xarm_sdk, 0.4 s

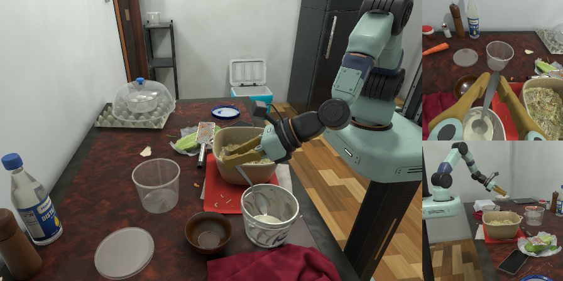R 446 116 951, 79 -28 -55, -38 -92 -8, 12. Camera 534 583 1281, -8 -85 -51, -100 10 -1
arm.set_servo_cartesian([446.4, 115.8, 950.7, -171.4, -56.0, -29.7])
arm.set_gripper_position(99)

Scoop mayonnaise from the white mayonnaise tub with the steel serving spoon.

arm.set_servo_cartesian([457.3, 117.3, 906.9, -171.2, -52.1, -23.9])
arm.set_gripper_position(0)
